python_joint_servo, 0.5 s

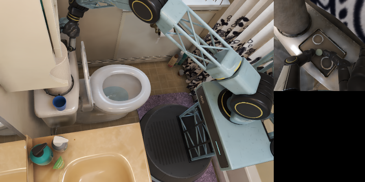R joints 41 69 -12 68 58 60 -36, 736 -503 -20, 43 40 -81, 67 -74 -1, 23, tips 0 -25 176, 30 124 157, 0 21 178, -30 124 157. Torso joints 530. Camera 679 185 1017, -26 -35 -90, -96 20 20
arm.servo_j([0.720, 1.202, -0.211, 1.190, 1.021, 1.043, -0.633])
arm.gripper.move(0.023)
arm.move_thumb(0.000, -0.025, 0.176)
arm.move_index(0.030, 0.124, 0.157)
arm.move_middle(0.000, 0.021, 0.178)
arm.move_ring(-0.030, 0.124, 0.157)
torso.move(0.530)

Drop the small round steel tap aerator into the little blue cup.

arm.servo_j([0.720, 1.203, -0.210, 1.191, 1.022, 1.038, -0.636])
arm.gripper.move(0.004)
arm.move_thumb(0.000, -0.018, 0.174)
arm.move_index(0.030, 0.117, 0.163)
arm.move_middle(0.000, 0.014, 0.176)
arm.move_ring(-0.030, 0.117, 0.163)
